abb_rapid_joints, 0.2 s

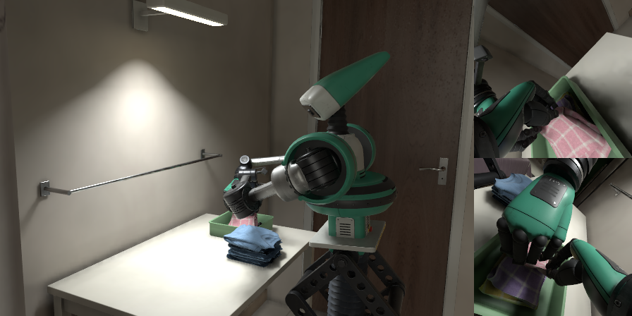R joints 71 60 -76 77 119 -71 -80, 504 -283 910, 1 3 -100, 6 100 3, 0, tips 15 40 124, 22 51 126, 7 50 126, -12 47 122, -28 49 109. L joints 65 -9 -77 69 -119 52 155, 423 -281 912, 22 -9 -97, 6 100 -7, 0, tips 13 -43 124, 18 -57 125, 2 -50 125, -12 -47 122, -28 -49 110. Torso joints 294. Base. Camera -242 1321 1414, 42 -90 -15, -91 -42 1
T_ROB_R: MoveAbsJ [71.2,59.7,-75.8,77.1,118.6,-70.9,-79.7], vmax, fine, tool0;
T_ROB_R: g_MoveTo 0.0;
T_ROB_R: Set_thumb [15.1,40.3,124.2];
T_ROB_R: Set_index [22.1,50.8,125.8];
T_ROB_R: Set_middle [6.8,50.2,125.7];
T_ROB_R: Set_ring [-12.3,46.9,121.8];
T_ROB_R: Set_little [-27.9,48.7,109.2];
T_ROB_L: MoveAbsJ [65.1,-9.1,-76.5,69.4,-119.4,52.4,154.5], vmax, fine, tool0;
T_ROB_L: g_MoveTo 0.0;
T_ROB_L: Set_thumb [13.3,-42.7,124.3];
T_ROB_L: Set_index [18.5,-56.9,125.2];
T_ROB_L: Set_middle [1.9,-50.3,125.5];
T_ROB_L: Set_ring [-12.2,-47.1,121.9];
T_ROB_L: Set_little [-27.5,-49.3,109.7];
Set_torso [294.2];
Set_base [0.0,0.0,0.0];

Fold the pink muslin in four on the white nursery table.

T_ROB_R: MoveAbsJ [70.2,59.8,-75.7,74.6,119.2,-71.3,-82.6], vmax, fine, tool0;
T_ROB_R: Set_thumb [20.4,78.5,102.3];
T_ROB_R: Set_index [18.7,29.1,114.5];
T_ROB_R: Set_middle [4.8,37.9,119.4];
T_ROB_R: Set_ring [-12.3,47.1,121.8];
T_ROB_R: Set_little [-27.9,49.4,109.1];
T_ROB_L: MoveAbsJ [66.8,-10.8,-80.6,66.1,-116.2,47.3,155.0], vmax, fine, tool0;
T_ROB_L: Set_thumb [20.1,-81.0,101.7];
T_ROB_L: Set_index [19.8,-35.5,115.6];
T_ROB_L: Set_middle [4.8,-39.5,119.4];
T_ROB_L: Set_ring [-12.2,-47.7,121.5];
T_ROB_L: Set_little [-27.6,-49.2,109.7];
Set_torso [295.0];
